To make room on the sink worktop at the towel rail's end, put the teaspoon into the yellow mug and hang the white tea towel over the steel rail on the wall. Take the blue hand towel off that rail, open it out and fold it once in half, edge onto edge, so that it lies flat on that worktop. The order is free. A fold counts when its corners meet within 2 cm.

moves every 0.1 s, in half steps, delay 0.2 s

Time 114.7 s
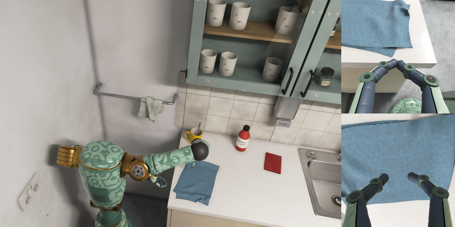C539 R548807511500600500538500592022t500483596i500516596e541725465 L509811476583553483480500402000t500503594i500495597e415789507

R489520551 Lt500498499
R491512529
R495504512
hold
hold
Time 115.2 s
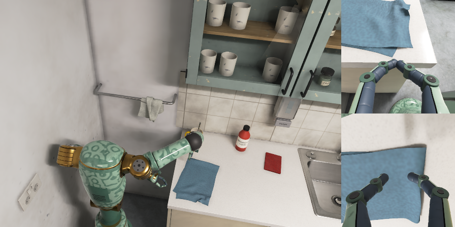C539 R546812527500600500538500593022t500483596i500516596e537729478 L509811476583553483480500402000t500502594i500495597e415789507

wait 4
R498496498
hold
hold
hold
R496500498
R496508498e507522495 L498496498e504504504
R498518498e509538491 Le505512509
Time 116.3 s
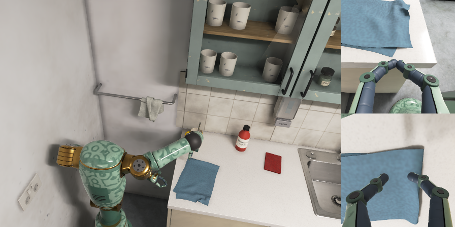C539 R546812527500600500538500593022t500483596i500516596e537729478 L509811476583553483480500402000t500502594i500495597e415789507

R498526496e507542493 Le507518511
R498526498e504540496 Le507520513
R496524498e504536498 L496498498e507518511
R496518498e502528498 L496500498e505514509
R496508498e502518500 Le504506504
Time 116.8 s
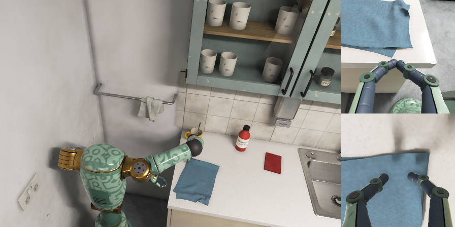C539 R546820527500600500538500593022t500483596i500516596e539739475 L509811476583553483480500402000t500502594i500495597e416794509

hold
hold
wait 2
R500500498
R504502498500502500500
R504508500e492502517
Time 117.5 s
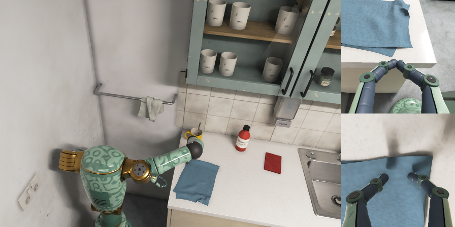C539 R546821527500600500538500593022t500483596i500516596e539741475 L509811476583553483480500402000t500502594i500495597e416795510

R504512500500502500500e490500519
R502510498e493502515
R500506496
Ri500500501 L498498498
R498502498
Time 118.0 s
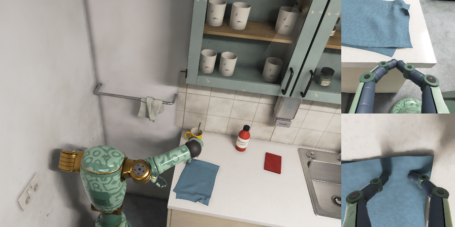C539 R547823527500600500539500592022t500484596i500516596e538741478 L509811476583553483480500402000t500502594i500495597e416795510

hold
Rt500504500i500496500
hold
Rt500504500i500496500
Rt500504500i500496500
Rt500504500
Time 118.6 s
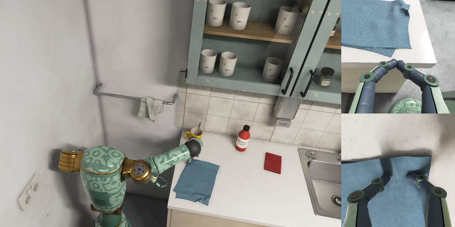C539 R548823527500600500539500592014t500487596i500512596e538741478 L509811476583553483480500402000t500502594i500495597e416795510

Rt500505500i500496500
Ri500496500
Rt500501500i500495500
hold
Rt500516493i500479489
Rt500529481i500465470
Rt500534469i500463452
Rt500531470i500464454
R498498498t500530471i500468462
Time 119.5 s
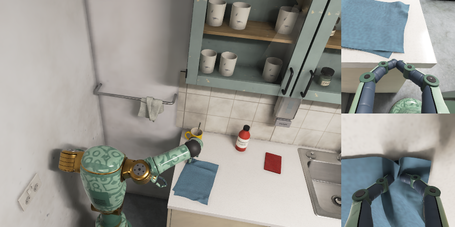C539 R548824527500600500539500592003t500492595i500506595e538741478 L509811476583553483480500402000t500502594i500495597e416795510

R498492498t500529472
R498486502
R500480504502502498500
R501480508509502495500
R501484510513500493500
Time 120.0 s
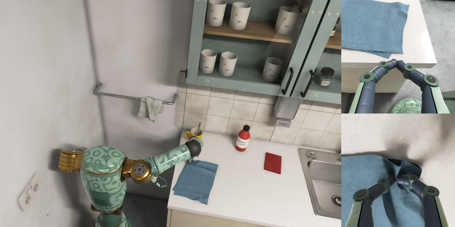C539 R548821528500600501540499592000t500493595i500503592e538740478 L509811476583553483480500402000t500502594i500495597e416795510

R501488508512500495500
R502492504508500497500
R500494502
hold
hold
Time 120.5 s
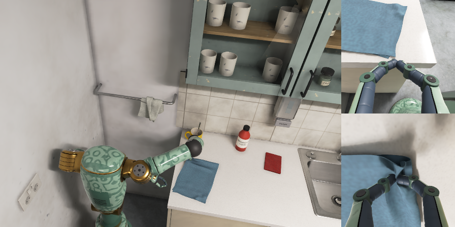C539 R549819531504600509539490591000t500493594i500503592e538739476 L509811476583553483480500402000t500502594i500495597e416795510

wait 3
R498500498
R498500500
R500502502
R500504504
R498504502
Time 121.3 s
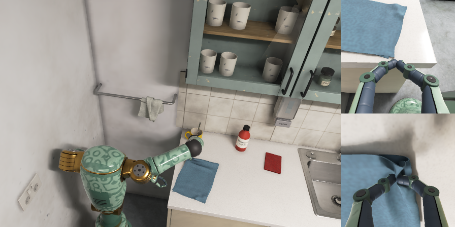C539 R549819531504600509540490591000t500493594i500503592e538739477 L509811476583553483480500402000t500502594i500495597e416795510

R498502500i500468463
Rt500523483i500473477
Rt500505497i500494498
Rt500489501i500514504
Rt500487502i500518505
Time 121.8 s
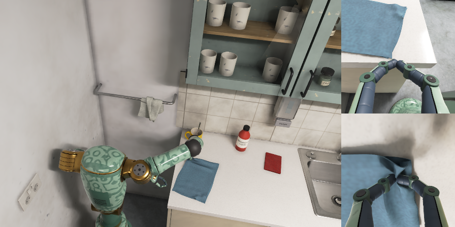C539 R550821532504600509539490591000t500492595i500503592e538740478 L509811476583553483480500402000t500502594i500495597e416795510

Rt500486502i500521505
Rt500494501i500510502
Ri500503500
Rt500501500
Ri500499500
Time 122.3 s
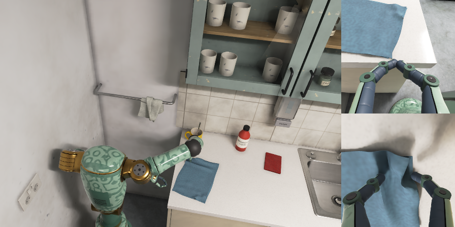C539 R550821532504600509539490591029t500480597i500520597e538740478 L509811476583553483480500402000t500502594i500495597e416795510

Ri500499500
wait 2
R498488498 L496496500
R498478498 L494494499t500505501i500499499
R496462498 L492490501t500516502i500487501
R497448494t500495500i500506500 L490486501t500523502i500479501
R500440480t500492500i500508500 L488482503t500520501i500480501
R501438462496500502500 L486482505t500511500
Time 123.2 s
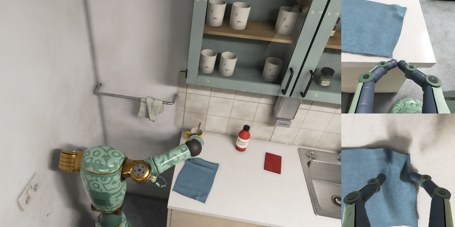C539 R550815532504599509540490591029t500480597i500519597e538736475 L508810477583553483480500402010t500512596i500490597e416795511

R505442440494500503500 L488482503i500494499
R507448426492500503500e517490427 L490484501i500498499
R505452422490500503500e513496427 L492488499
R505456428492500503500 L492492501
R501468448494500501500 Lt500499500i500501500
